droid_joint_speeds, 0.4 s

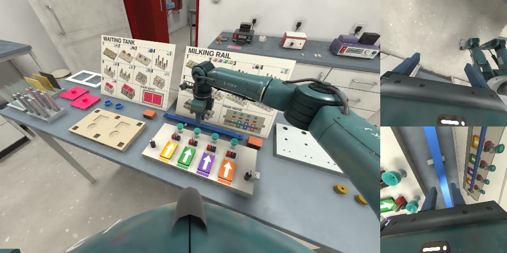R joints 83 9 -90 58 -95 86 -18, 566 -44 46, -1 0 -100, 92 -39 -1, 34. L joints 94 115 -72 127 -78 109 3, 217 471 206, 0 0 -100, -19 -98 0, 110. Torso joints 401. Base. Head 0 45. Camera 111 0 471, 70 0 -71, 0 -100 0

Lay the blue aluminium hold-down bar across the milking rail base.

[-0.01, 0.01, -0.01, 0.01, -0.02, -0.02, -0.01, 0.69, 0.00, 0.00, 0.00, 0.00, 0.00, 0.00, 0.00, 0.00, 0.000, 0.000, 0.000, 0.000, 0.00, 0.00]
